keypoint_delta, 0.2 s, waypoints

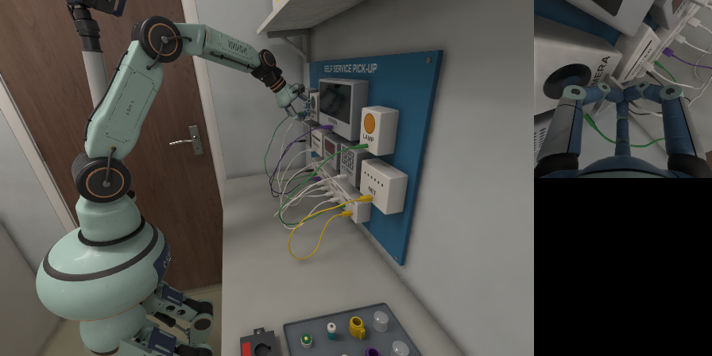R 126 200 965, 57 81 12, -80 58 -14, 2, tips 0 -8 130, 9 4 132, -8 4 132. Base. Camera 539, -4 42 91, 100 9 0

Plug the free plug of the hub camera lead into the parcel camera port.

R499502499503498502511493503t500503498i490495493m510496493 B500500500
